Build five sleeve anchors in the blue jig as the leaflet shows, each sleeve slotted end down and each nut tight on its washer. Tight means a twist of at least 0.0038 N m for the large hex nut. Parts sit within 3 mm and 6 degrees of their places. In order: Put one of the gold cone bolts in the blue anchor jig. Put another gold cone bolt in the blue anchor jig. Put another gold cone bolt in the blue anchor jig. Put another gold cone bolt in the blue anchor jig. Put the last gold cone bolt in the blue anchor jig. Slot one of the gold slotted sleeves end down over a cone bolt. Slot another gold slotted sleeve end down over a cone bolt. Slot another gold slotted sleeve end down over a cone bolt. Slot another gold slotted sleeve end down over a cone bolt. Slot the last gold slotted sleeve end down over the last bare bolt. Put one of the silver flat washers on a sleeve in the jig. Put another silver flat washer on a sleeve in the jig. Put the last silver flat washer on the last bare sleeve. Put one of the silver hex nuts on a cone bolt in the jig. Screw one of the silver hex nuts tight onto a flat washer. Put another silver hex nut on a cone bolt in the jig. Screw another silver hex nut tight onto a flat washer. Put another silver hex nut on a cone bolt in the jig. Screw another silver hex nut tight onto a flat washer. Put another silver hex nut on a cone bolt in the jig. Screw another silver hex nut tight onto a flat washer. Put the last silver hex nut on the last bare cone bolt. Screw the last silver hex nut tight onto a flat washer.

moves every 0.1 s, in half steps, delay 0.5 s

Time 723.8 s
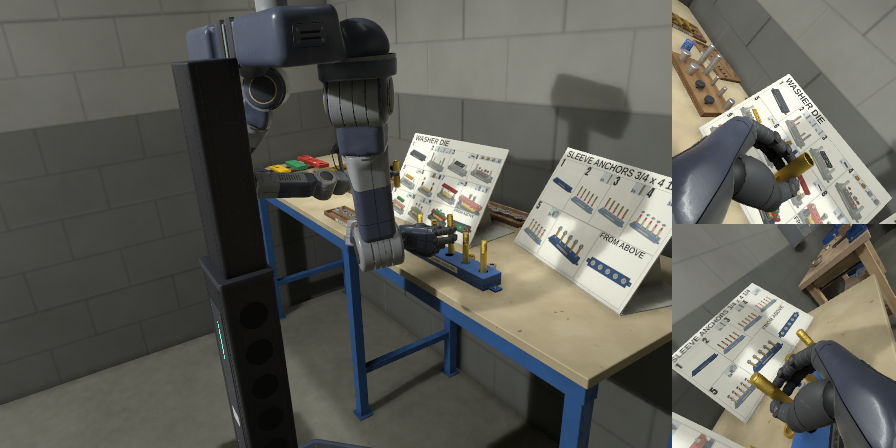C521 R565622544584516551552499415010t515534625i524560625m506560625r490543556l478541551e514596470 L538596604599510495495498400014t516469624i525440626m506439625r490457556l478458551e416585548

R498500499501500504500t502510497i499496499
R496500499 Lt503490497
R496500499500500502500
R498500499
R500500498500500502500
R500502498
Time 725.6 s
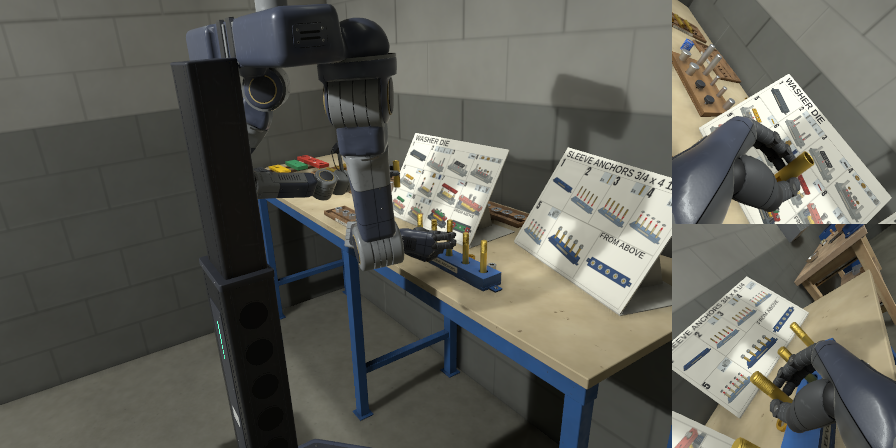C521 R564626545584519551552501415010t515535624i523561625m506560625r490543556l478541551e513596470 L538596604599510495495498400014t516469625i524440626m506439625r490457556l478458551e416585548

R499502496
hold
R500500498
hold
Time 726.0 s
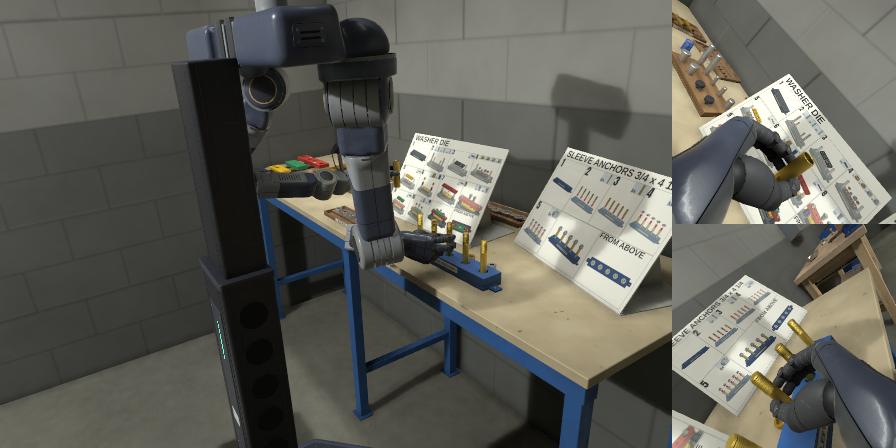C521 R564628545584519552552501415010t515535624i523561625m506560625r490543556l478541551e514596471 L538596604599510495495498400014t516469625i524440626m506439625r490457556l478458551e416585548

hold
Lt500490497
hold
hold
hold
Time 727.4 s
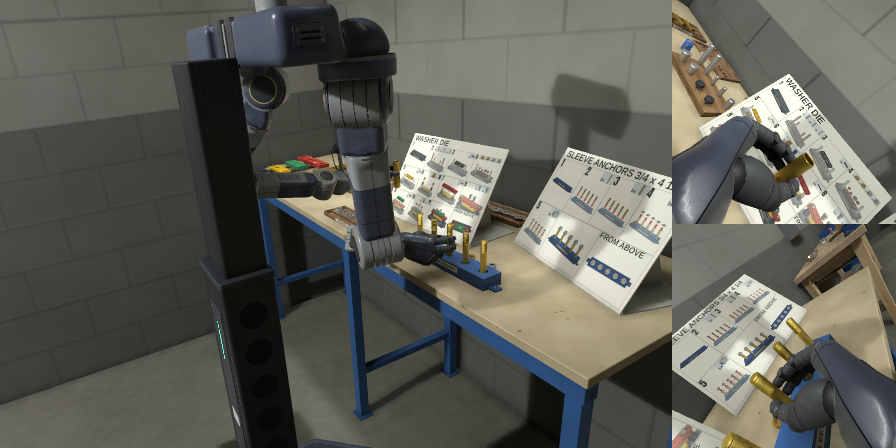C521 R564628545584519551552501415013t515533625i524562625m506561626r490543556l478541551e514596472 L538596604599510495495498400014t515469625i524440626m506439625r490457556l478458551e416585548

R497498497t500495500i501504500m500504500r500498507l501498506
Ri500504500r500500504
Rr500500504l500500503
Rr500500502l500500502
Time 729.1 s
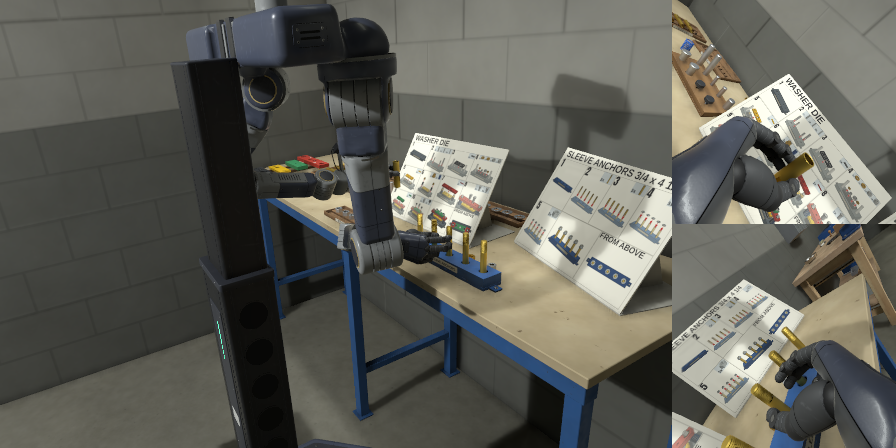C521 R559625541583519552552501415031t515524625i523570625m507570626r490540566l479540559e512596467 L538596604599510495495498400014t515469625i524440626m506439625r490457556l478458551e416585548

R520466454493502512500i500499500m500499500
R538474452493504512500
R554482450491504514500t500501500
R562488451491504514500 L500498498
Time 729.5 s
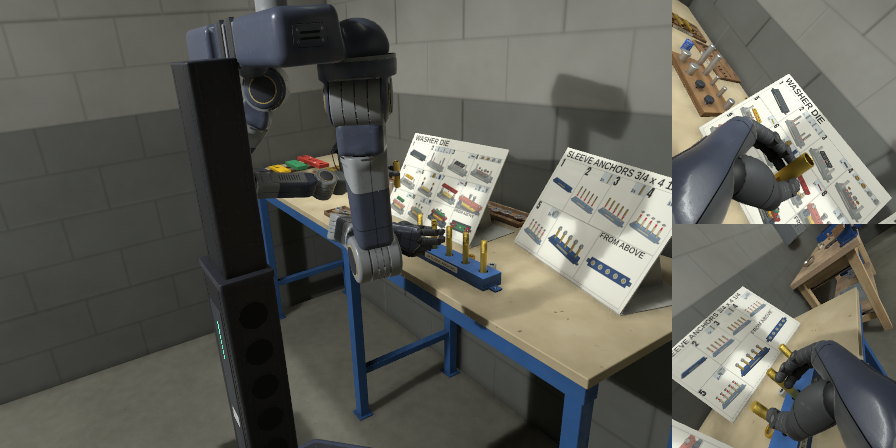C521 R554617535583525551552502415031t515524625i523570625m507570626r490540566l478539560e511597459 L538596604599510495495498400014t515469625i524440626m506439625r490457556l478458551e416585548

R566490448491504514500m500499500
R568490447490502517500
R568492447490502517500t500501500i500499500
R568492447490504517500
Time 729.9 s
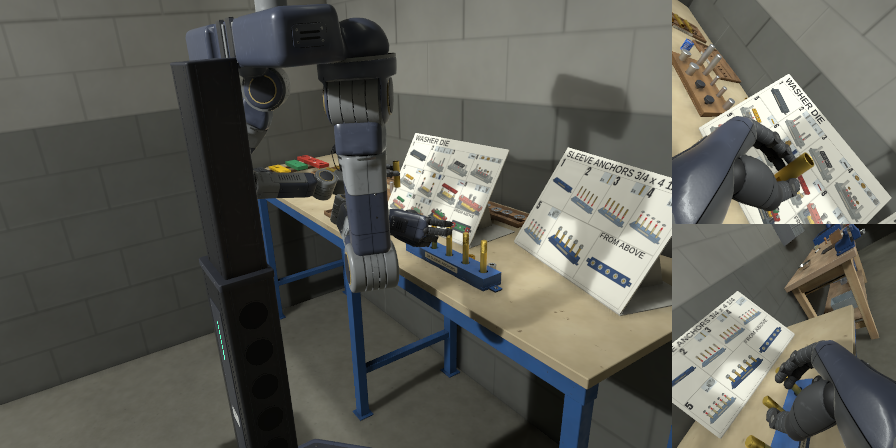C521 R558609525581535548550502414030t515524625i523569625m507570626r490540566l478539560e508597449 L538596604599510495495498400014t515469625i524440626m506439625r490457556l478458551e416585548

R568490449490504517500m500499500 Lt502489497i499505498
R568490449490504517500
R566492450490504517500i500499500
R557492456491502514500
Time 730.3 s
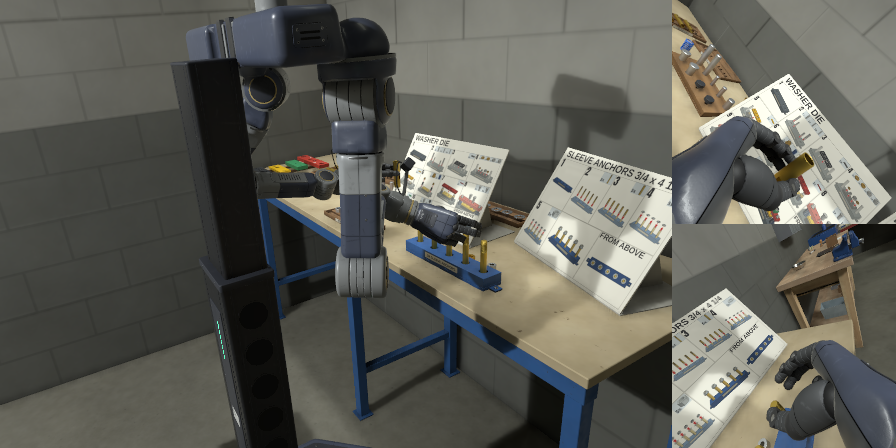C521 R572608514576549543548502412029t515525625i523569625m507569626r490540566l478539560e504596442 L538596604599510495495498400014t515469625i524440626m506439625r490457556l478458551e416585548

R547492462493502512500
R532494472496502507500
R520496481497502505500
R510498489
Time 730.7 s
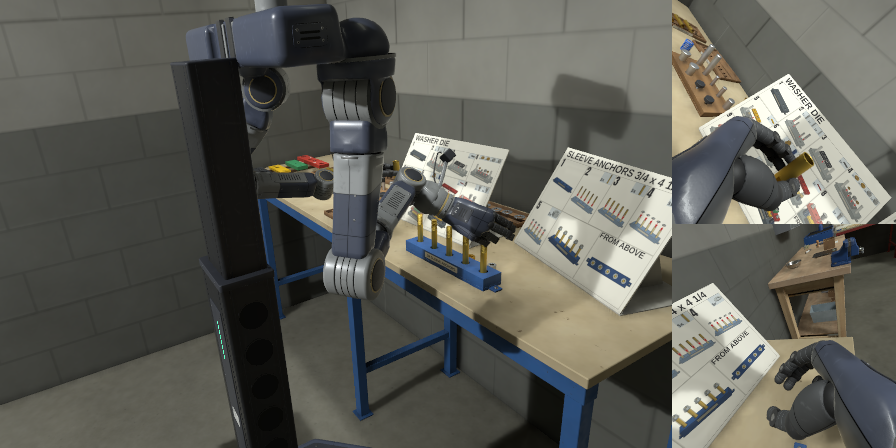C521 R588606502570562537546501411027t515526625i523568625m507568626r490540566l478539560e501596444 L538596604599510495495498400014t516469625i524440626m506439625r490457556l478458551e416585548

hold
hold
hold
hold
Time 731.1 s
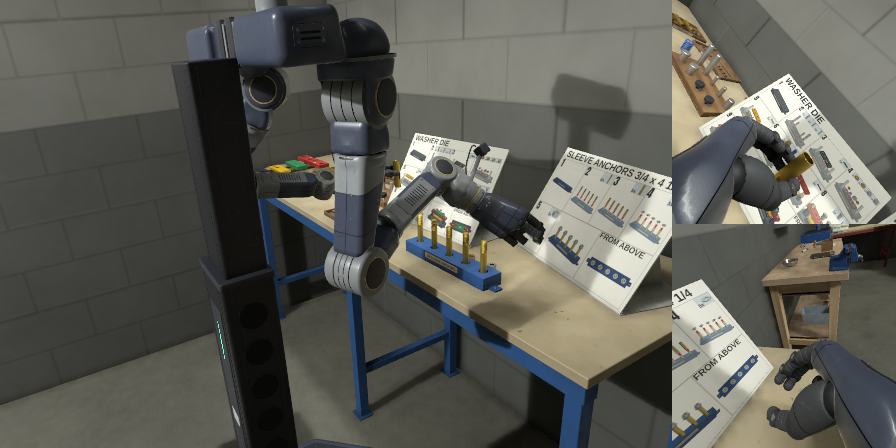C521 R598605494564570532545500410027t515526625i523567625m507568626r490540566l478539560e502597449 L538596604599510495495498400014t516469625i524440626m506439625r490457556l478458551e416585548

R498500499
R496500499
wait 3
L502500489500496500500
L506502480500492500500
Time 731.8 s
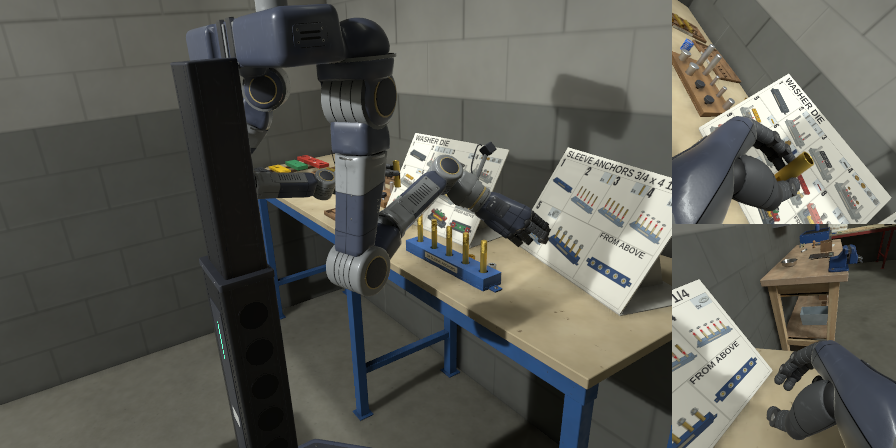C521 R600605493563571531544500410027t515526625i523567625m507568626r490540566l478539560e503597450 L538596604599510495495498400014t516469625i524440626m506439625r490457556l478458551e416585548

R500500498 L512500471502484500500
L519502459504478499500
L523506449504472499500
L526510443502468500500
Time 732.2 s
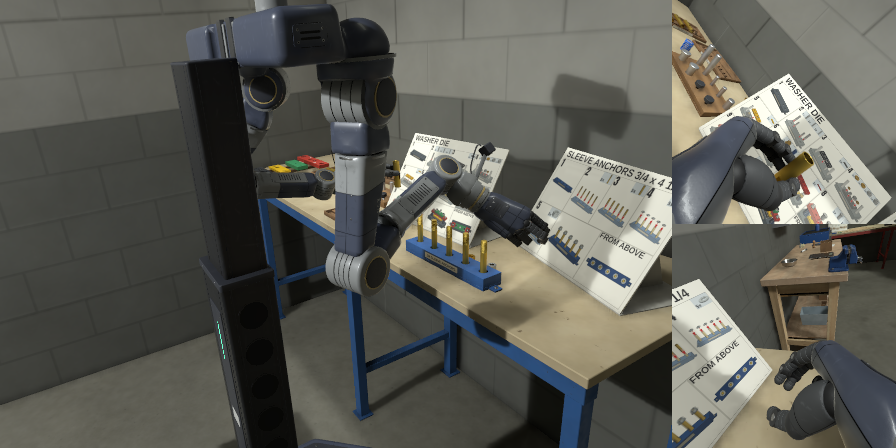C521 R600605493563571531544500410027t515526625i523567625m507568626r490540566l478539560e503597450 L538596604599510495495498400014t516469625i524440626m506439625r490457556l478458551e416585548

L527510440502466500500
L529508440504466499500
L530510442503468497500
L527514447503472497500
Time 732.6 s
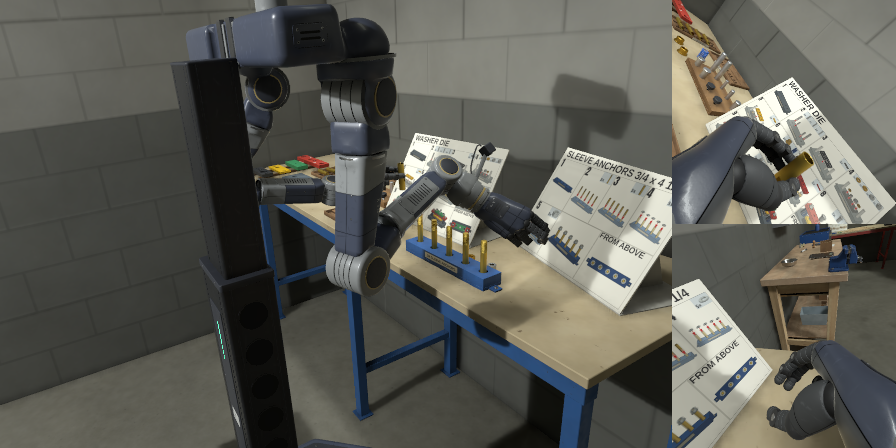C521 R600606493563571531544500410027t515526625i523567625m507568626r490540566l478539560e503597450 L541597597599510509509500400014t516469625i524440626m506439625r490457556l478458551e420587541

L521516456502478500500
L517518467502484500500
L511522479502490500500
L505522486500494500500
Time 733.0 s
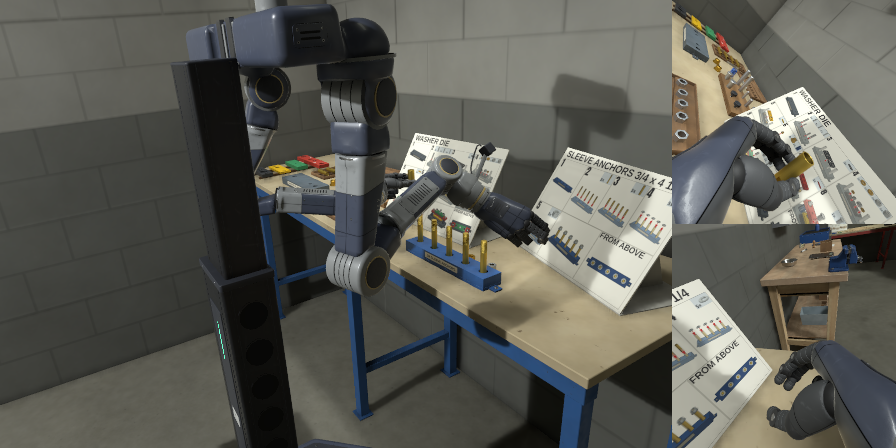C521 R600606493563571531544500410027t515526625i523567625m507568626r490540566l478539560e503597450 L548599584592509538538502407014t516469625i524440626m506439625r490457556l478458551e436594545

L501518494
L500514498
L498510500
L498504500
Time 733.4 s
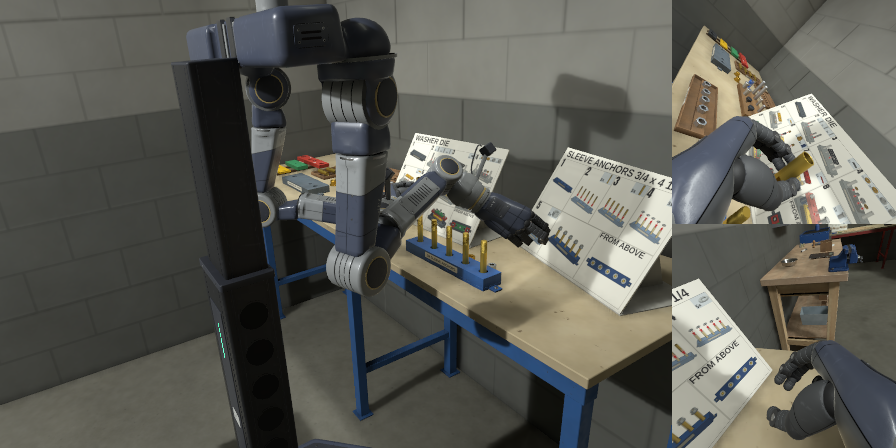C521 R600606493563571531544500410027t515526625i523567625m507568626r490540566l478539560e503597450 L552603577587508549549504413014t516469625i524440626m506439625r490457556l478458551e447597549

L498502499
hold
hold
L498498500
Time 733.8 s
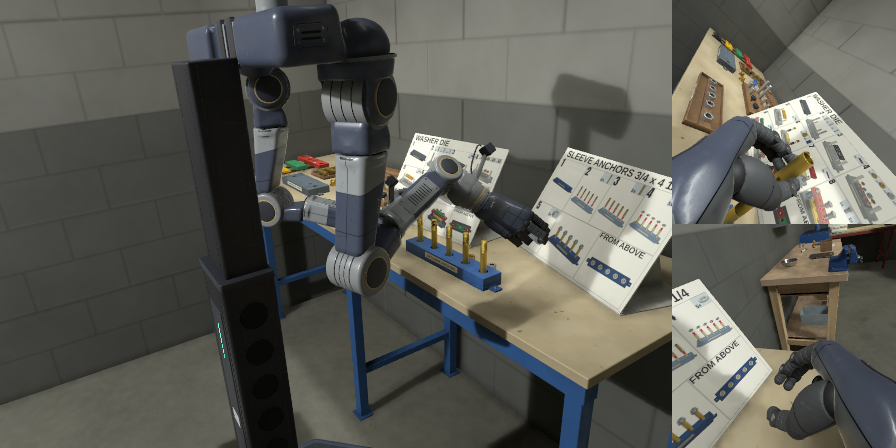C521 R600606493563571531544500410027t515526625i523567625m507568626r490540566l478539560e503597450 L552607576586508551551503414014t516469625i524440626m506439625r490457556l478458551e451597550

hold
Lt500489497
L497498497
L495496495
L494496493498500500500
L492496492497500503500
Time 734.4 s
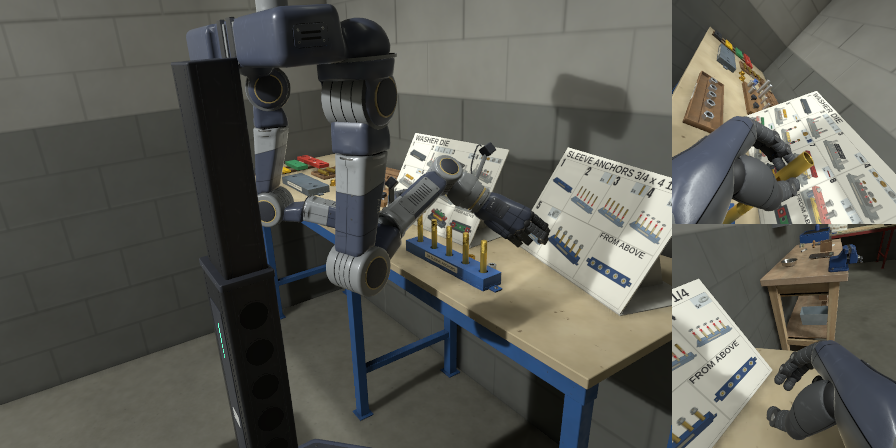C521 R600606493563571531544500410027t515526625i523567625m507568626r490540566l478539560e503597450 L552608576586508551551503414014t516469625i524440626m506439625r490457556l478458551e451597550

L491496490497500503500
L491498490497500503500
L494498491497500503500
L495498495
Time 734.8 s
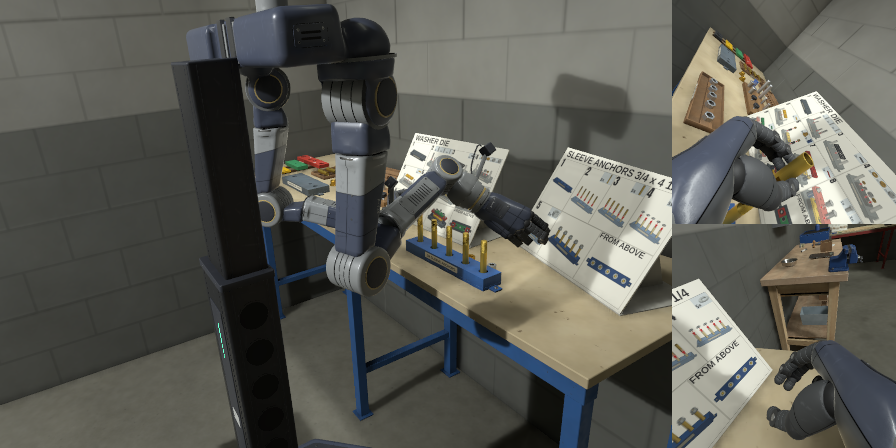C521 R600606493563571531544500410027t515526625i523567625m507568626r490540566l478539560e503597450 L552607575586508551551503414014t515469625i524440626m506439625r490457556l478458551e451597550

L495500497
L498500499
hold
hold
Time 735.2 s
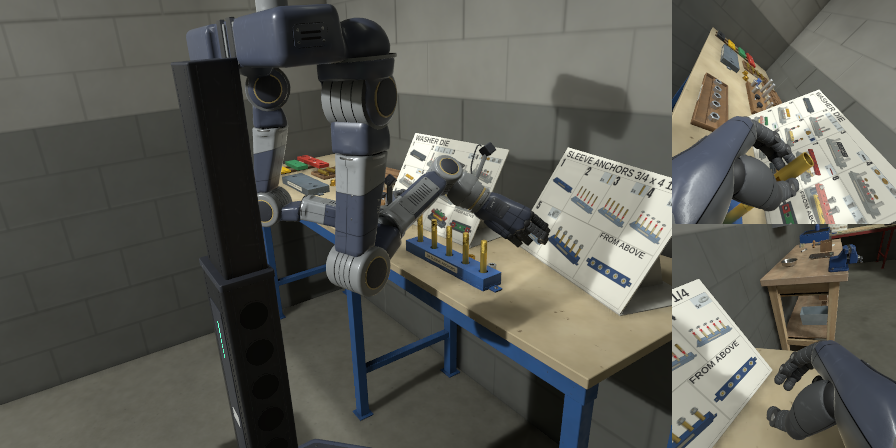C521 R600606493563571531544500410027t515526625i523567625m507568626r490540566l478539560e503597450 L550607573586512550550502414014t515469625i524440626m506439625r490457556l478458551e450597550

hold
Lt502489497i500505499
hold
L496498501
hold
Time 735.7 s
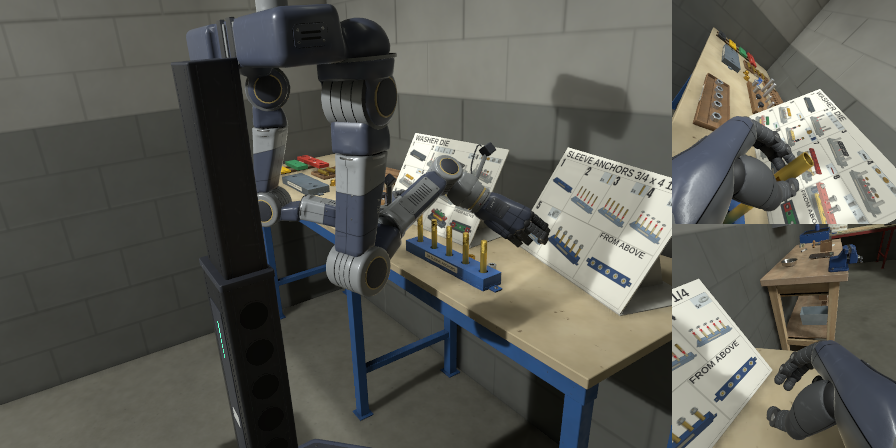C521 R600606493563571531544500410027t515526625i523567625m507568626r490540566l478539560e503597450 L550607573586512550550502414014t515469625i524440626m506439625r490457556l478458551e450597550

L498500500
hold
hold
hold
L498498499498500499500
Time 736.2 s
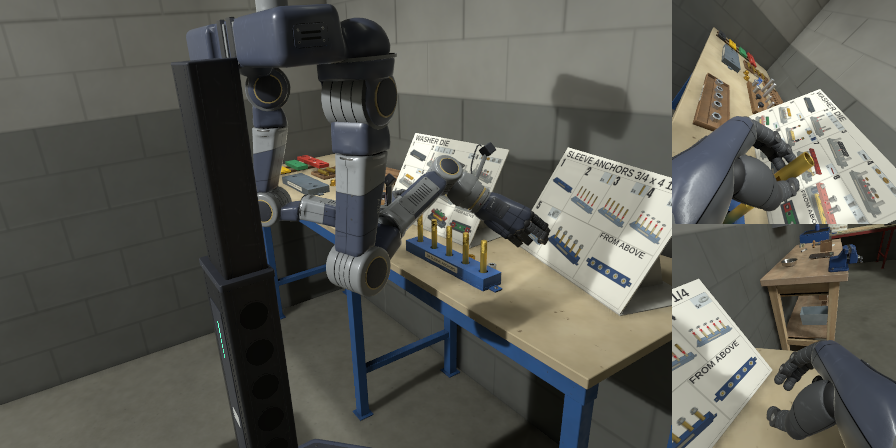C521 R600606493563571531544500410027t515526625i523567625m507568626r490540566l478539560e503597450 L550607573586512550550502414014t515468625i525440626m506439625r490457556l478458551e450597550

hold
L497500497498500499500
L497500497496500499500
hold
L498498499
hold
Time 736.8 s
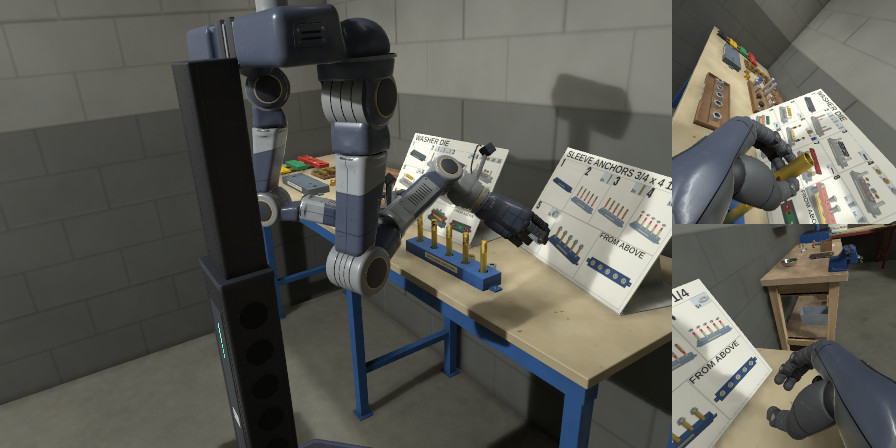C521 R600606493563571531544500410027t515526625i523567625m507568626r490540566l478539560e503597450 L550607573586512550551501414014t515468625i525440626m506439625r490457556l478458551e450597550

L498500499
L498502499
L500502498
L500504498
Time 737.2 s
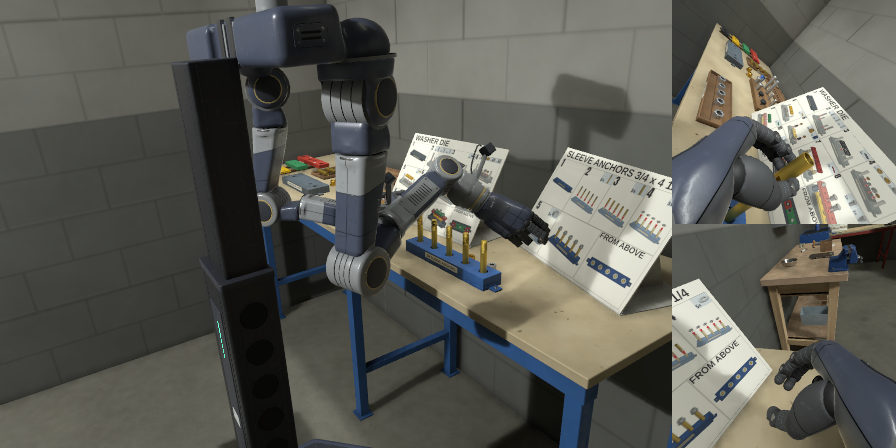C521 R600606493563571531544500410027t515526625i523567625m507568626r490540566l478539560e503597450 L550607572586513550551499414014t515468625i525440626m506439625r490457556l478458551e450597550

L498504500
L498504500
hold
L498502499t503489496
hold
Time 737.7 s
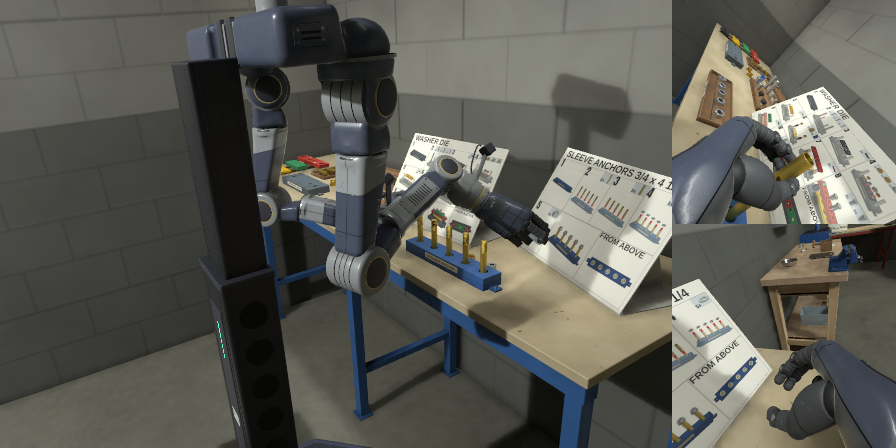C521 R600606493563571531544500410027t515526625i523567625m507568626r490540566l478539560e503597450 L550608572586513550551499414014t515468625i525440626m506439625r490457556l478458551e450597550

hold
L498500500
Lt501490498
hold
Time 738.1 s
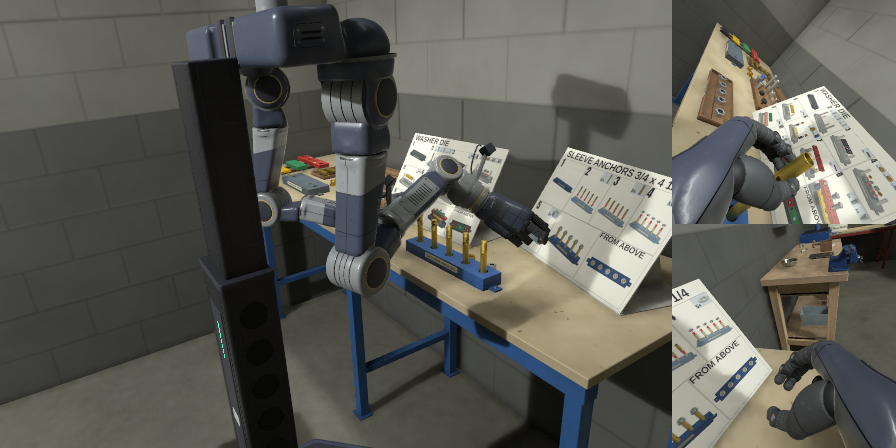C521 R600606493563571531544500410027t515526625i523567625m507568626r490540566l478539560e503597450 L550609572586513550551499414014t516468625i525439626m506439625r490457556l478458551e450597550

hold
L498500499
L498502499
L498504499
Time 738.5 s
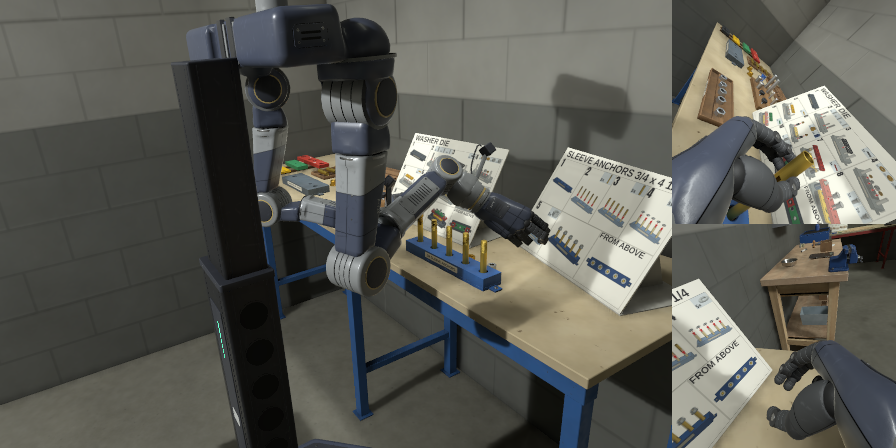C521 R600606493563571531544500410027t515526625i523567625m507568626r490540566l478539560e503597450 L550609572586513550550499414014t517468624i525439626m506439625r490457556l478458551e450597550

L498506500
L498510500502500501500
L498514500
L498518499
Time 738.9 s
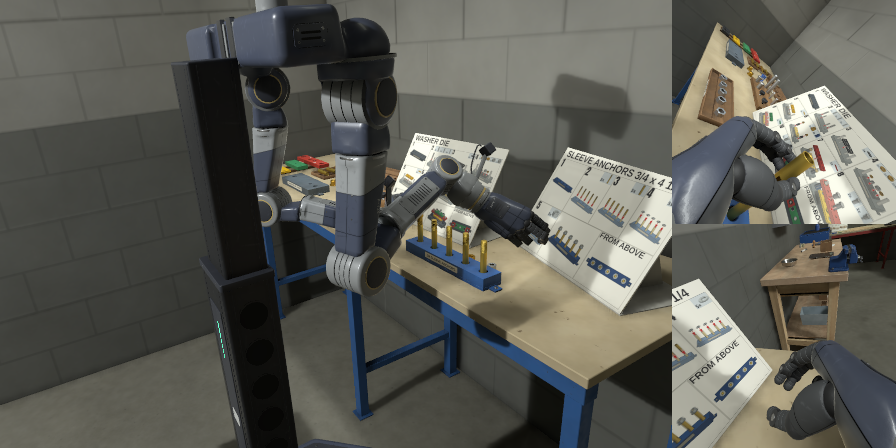C521 R600606493563571531544500410027t515526625i523567625m507568626r490540566l478539560e503597450 L550609572586513550551499414014t516468625i525439626m506439625r490457556l478458551e450597550

L498520499
L498520500
L498520500
L498520500
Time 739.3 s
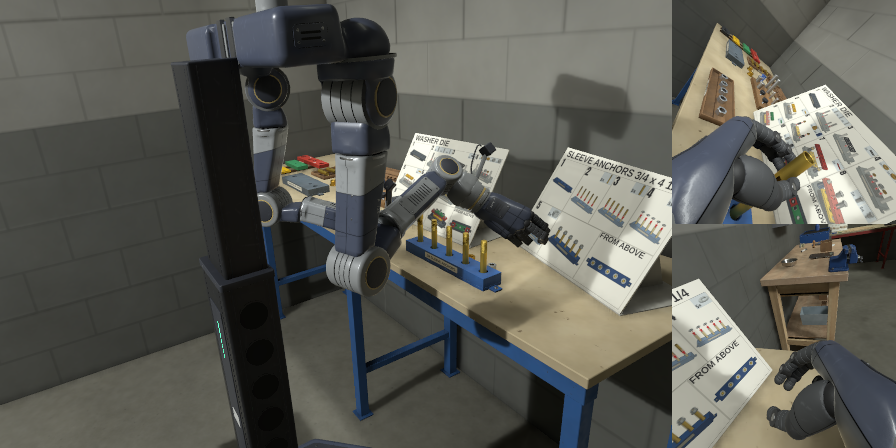C521 R600606493563571531544500410027t515526625i523567625m507568626r490540566l478539560e503597450 L550612572586513550551500414014t516468625i525439626m506439625r490457556l478458551e450597550

L498522499
L498522499
L498520500
L498520500
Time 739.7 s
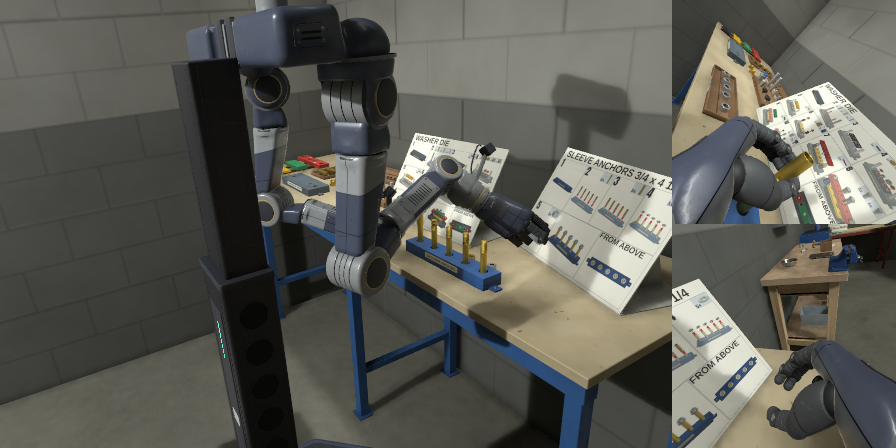C521 R600606493563571531544500410027t515526625i523567625m507568626r490540566l478539560e503597450 L550616573586513550551500414014t516468625i525439626m506439625r490457556l478458551e451597550

L498520499
L498518499
L498516500
L498514500
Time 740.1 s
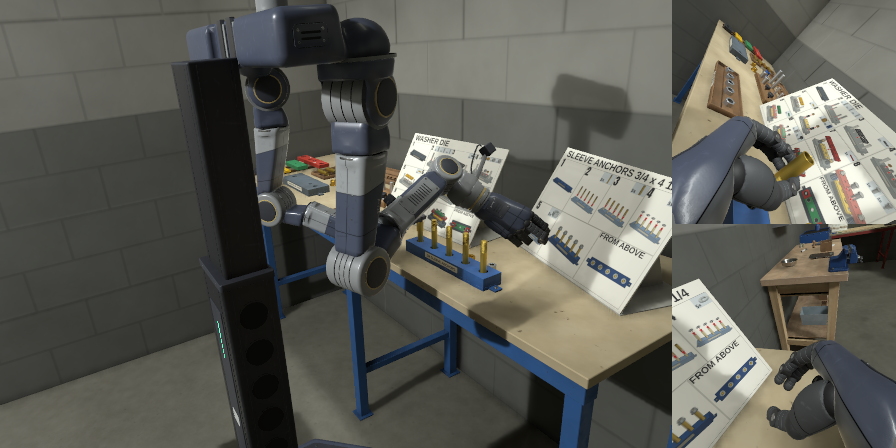C521 R600606493563571531544500410027t515526625i523567625m507568626r490540566l478539560e503597450 L550621573586513550551500414014t516468625i525439626m506439625r490457556l478458551e453597550

L500512498
L500510498
L498508500
L498504500
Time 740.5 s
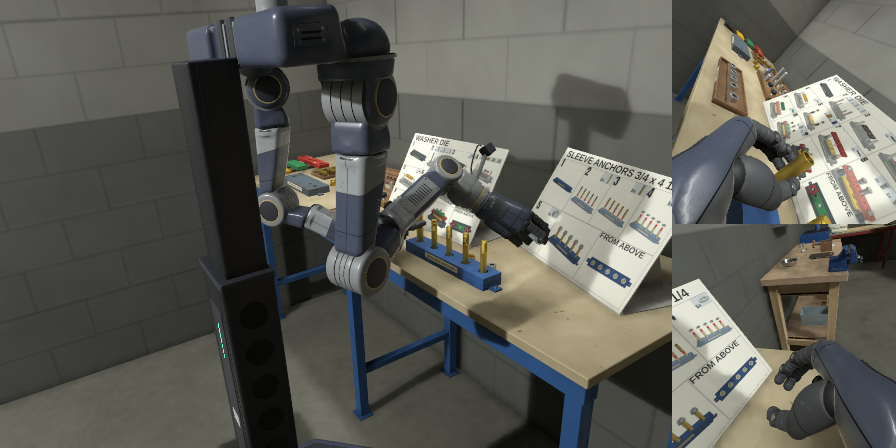C521 R600606493563571531544500410027t515526625i523567625m507568626r490540566l478539560e503597450 L550626573586513550551500414014t516468625i525439626m506439625r490457556l478458551e454597550

L498502500t500490497i498506498m500503499
hold
hold
hold
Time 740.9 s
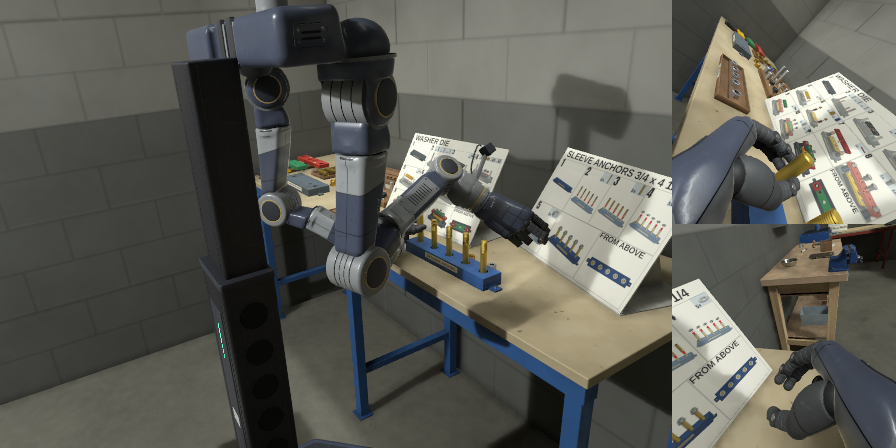C521 R600606493563571531544500410027t515526625i523567625m507568626r490540566l478539560e503597450 L550628572586513550551500414014t516468625i525439626m506439625r490457556l478458551e456597551

L498500499
L498502499
L498504499
L498506499
L498506500
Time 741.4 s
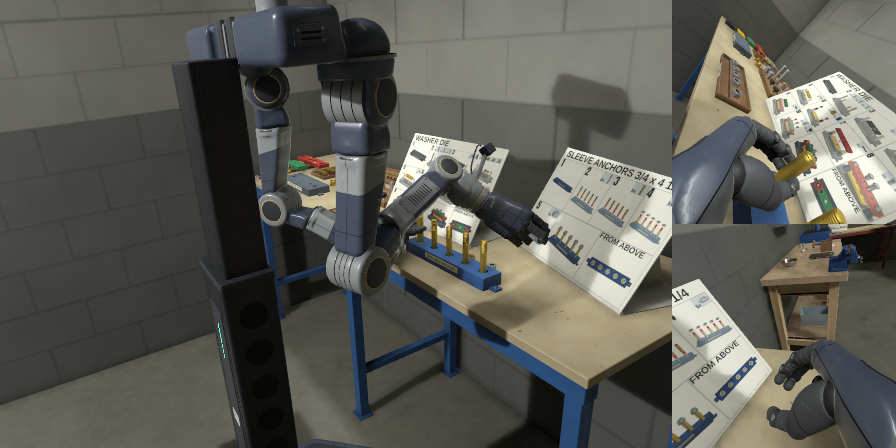C521 R600606493563571531544500410027t515526625i523567625m507568626r490540566l478539560e503597450 L550629573586513550551500414014t516468624i524439626m506439626r490457556l478458551e456597551

L498506500
L498504500
L500502498
hold
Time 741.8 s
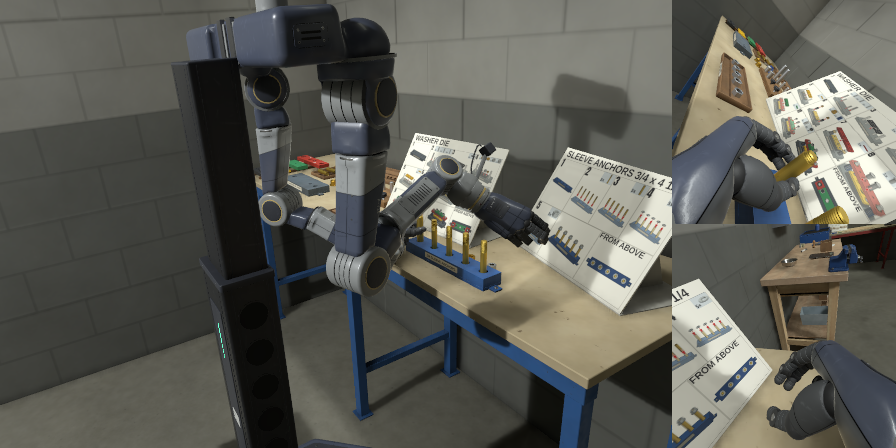C521 R600606493563571531544500410027t515526625i523567625m507568626r490540566l478539560e503597450 L550630572586513550551500414014t516468624i524439626m506439626r490457556l478458551e456597551

Lt501493498i500504499
L498500500t500498500i500502500m500501500
Lt500501500i500499500m500499500
Lt500502500i499498500m500498500
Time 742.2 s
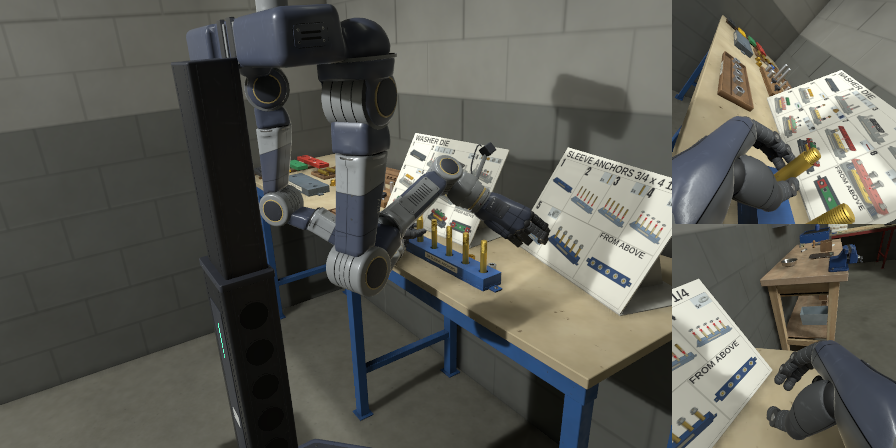C521 R600606493563571531544500410027t515526625i523567625m507568626r490540566l478539560e503597450 L550631572586513550551500414014t516468624i524439626m506439626r490457556l478458551e457597551

Lt500503500i499497500m500497500
Lm500497500
Lt500501500i500497500r500501501l500501501
Li500498499m500500499r500501502l500500503
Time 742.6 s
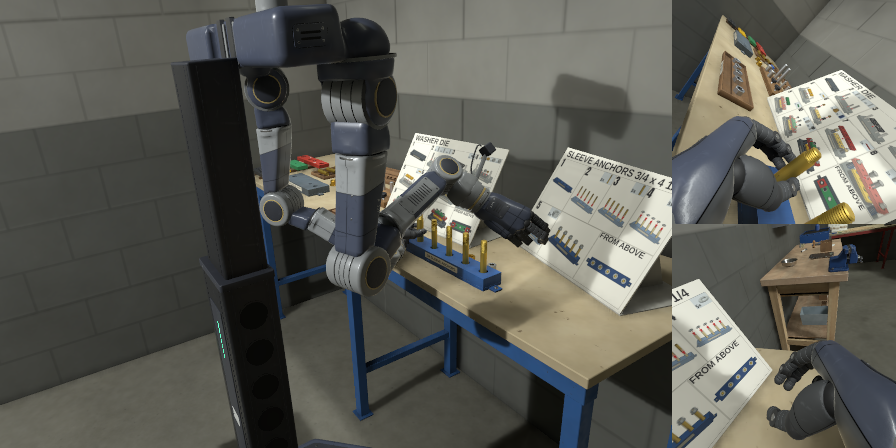C521 R600606493563571531544500410027t515526625i523567625m507568626r490540566l478539560e503597450 L550631572586513550551500414015t516469625i525439626m506438626r490457556l478458551e457597551

Lt499502499i500497499m500498499r500502506l500501504
Lt499504500i500496500m500496500r500501504l501502506
L498498499i500497500r500502506
Lr500501505l500500502
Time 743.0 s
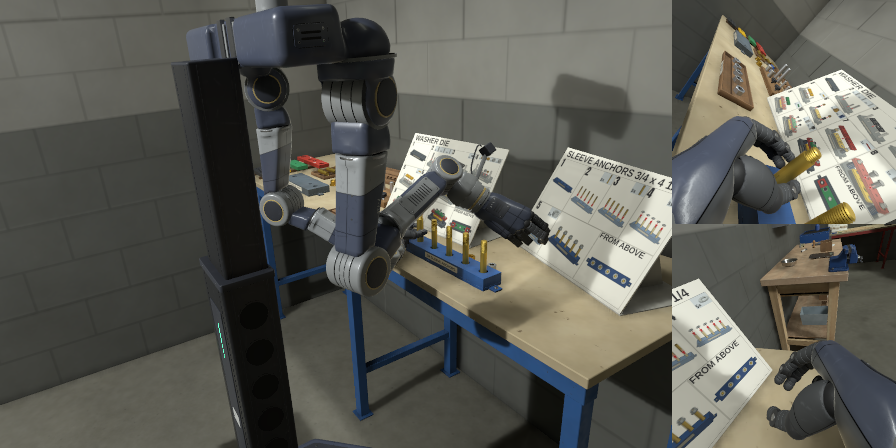C521 R600606493563571531544500410027t515526625i523567625m507568626r490540566l478539560e503597450 L550631572586513550551500414021t516472625i524436626m506435626r490457556l478458551e457597551

Lt500503500i500497500m500497500r500501503l500500502
L493496497r500500502
L486494493i500498500
L479490490l500501501
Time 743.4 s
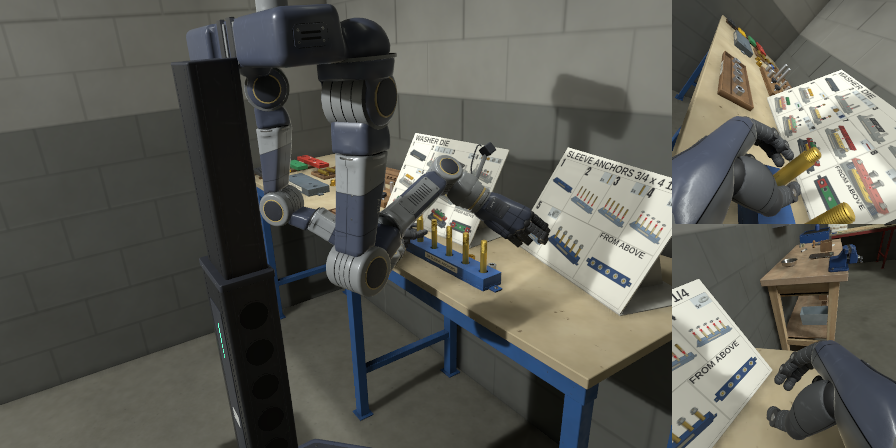C521 R600606493563571531544500410027t515526625i523567625m507568626r490540566l478539560e503597450 L550631572586513550551500414027t515474624i524432626m506432625r490459561l479460557e457597551

L474486487
L470482484
L465478483
L466468485499500502500
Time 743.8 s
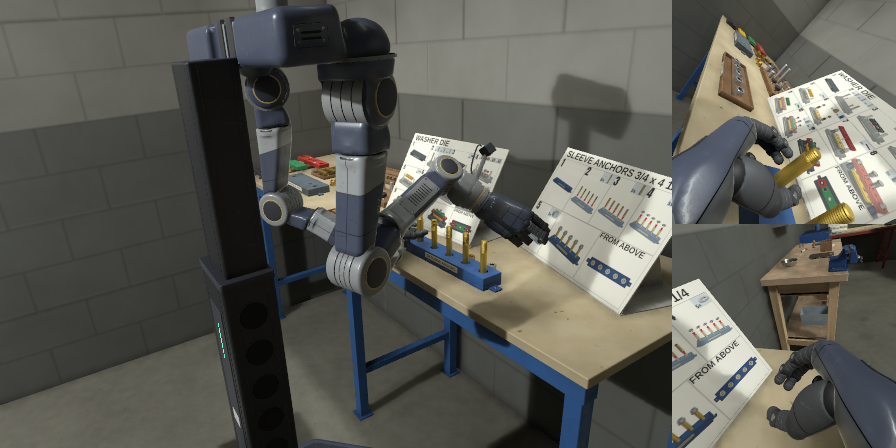C521 R600606493563571531544500410027t515526625i523567625m507568626r490540566l478539560e503597450 L549631572586513550551500414033t515477625i524429626m506429625r490460565l479460559e457597551

L467460489497500505500
L466450496496500507500
L466446502494500510500
L473452517493498512500
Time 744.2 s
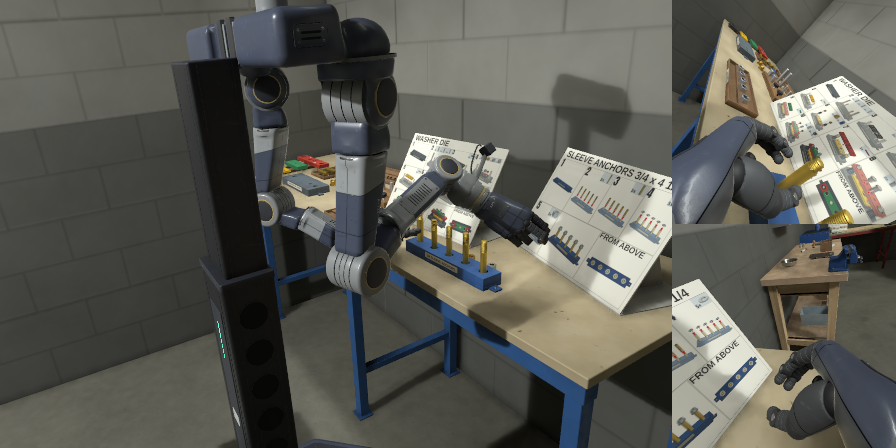C521 R600606493563571531544500410027t515526625i523567625m507568626r490540566l478539560e503597450 L543628569586513550550500414034t515477624i524429626m506429625r491460566l478461560e451597550

L483458533492498516500t500498500i500502500m500501500
L495466550489498521500t500499500i500501500
L502476563485498524500t500499500i500501500
L507480572483500524500t500499500i500501500m500502500
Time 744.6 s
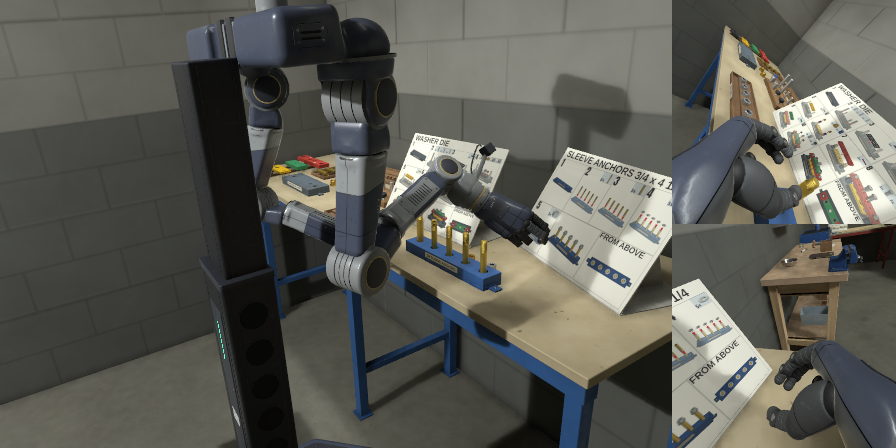C521 R600606493563571531544500410027t515526625i523567625m507568626r490540566l478539560e503597450 L535617567585521549550500414034t515477624i524429626m506429625r491460566l478461560e438595549

L508482578484500526500m500501500
L508482580484498528500t500495499i500503499m500502499r500500499l501500499
L510482578484500526500t500498500i500502500m500502500r499500500l501500500
L510484570485500524500t500496499i500502499m500502499l500500499
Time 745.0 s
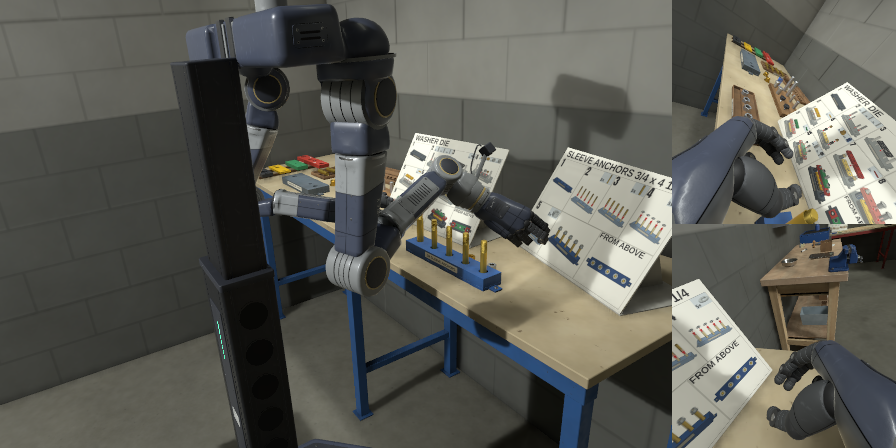C521 R600606493563571531544500410027t515526625i523567625m507568626r490540566l478539560e503597450 L533610576580536548551500414032t515476624i524430626m506429625r491460566l478461560e433593547

L507488558489498521500t500501500i500501500m500501500r500500501l500500501
L503492540492500516500
L500494525494500510500
L498494511
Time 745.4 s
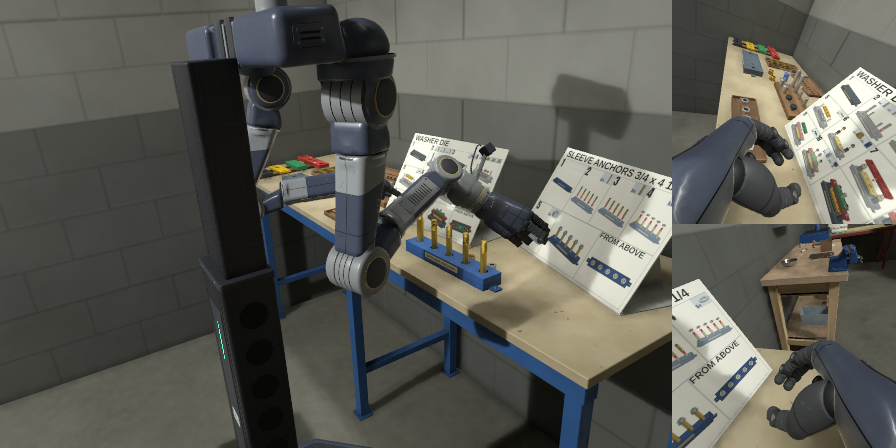C521 R600606493563571531544500410027t515526625i523567625m507568626r490540566l478539560e503597450 L535607594570557543552499415027t515474624i524432625m506431625r490460565l479461559e437594544

Ll500500499
L498500499
hold
hold
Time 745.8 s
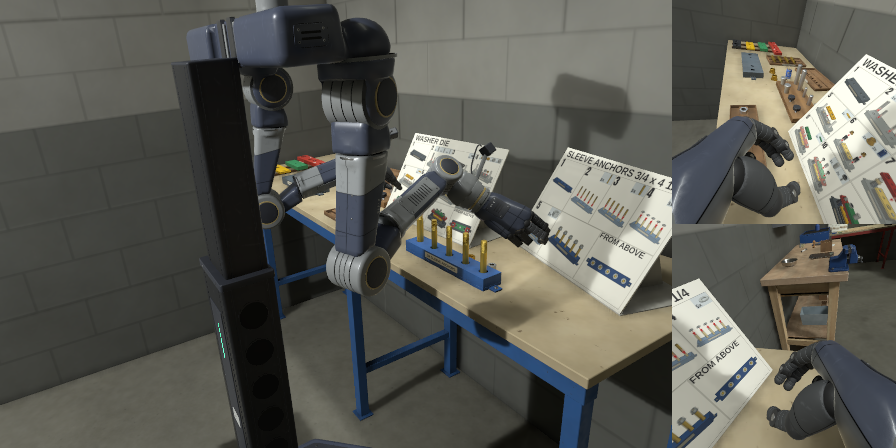C521 R600606493563571531544500410027t515526625i523567625m507568626r490540566l478539560e503597450 L537606605561570537552500415026t515473624i524433625m506433625r490460566l479461560e447596545

hold
B500501500
B500505500
B500511500
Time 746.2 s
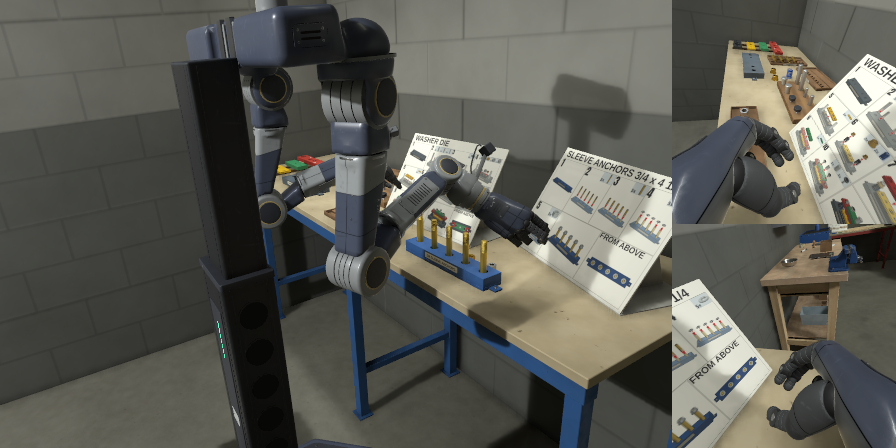C521 R600606493563571531544500410027t515526625i523567625m507568626r490540566l478539560e503597450 L537606606561571537552499415026t515474624i524433625m506433625r490460566l479461559e449597545

B501518500
B501523500
B501529500
B501534500
B502539500
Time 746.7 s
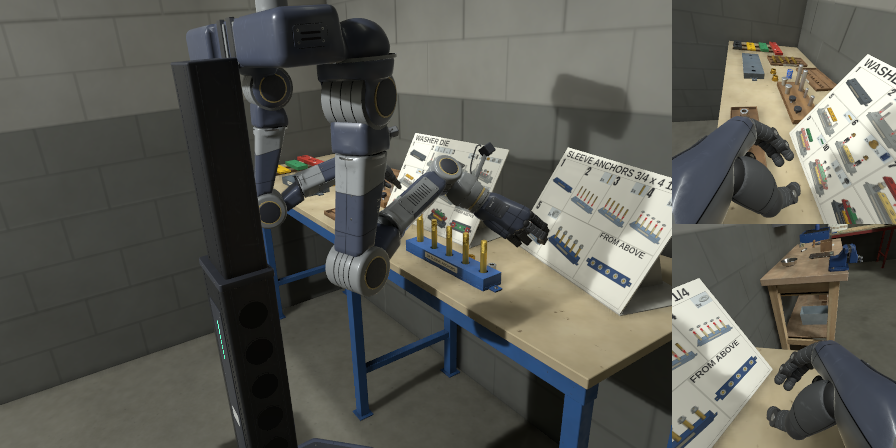C521 R599606494563571531544500410027t515526625i523567625m507568626r490540566l478539560e501597452 L536605607560570537552500415026t515474624i524433625m506433625r490460566l479461559e448597548

B502543500
B502548500
B502552500
B502556500
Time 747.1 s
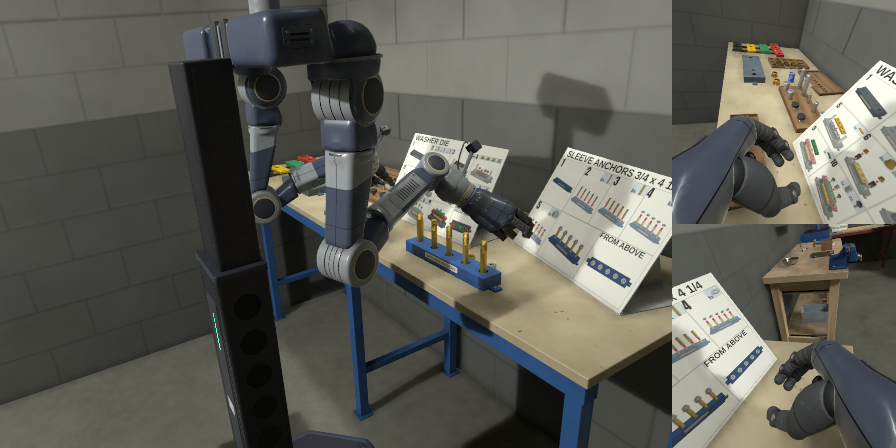C521 R594606504563571531544500410027t515526625i523567625m507568626r490540566l478539560e498597459 L531606617560571537553500415026t515474624i524433625m506433625r490460566l479461559e444597555

B502559500
B502561500
B502564501
B502566501
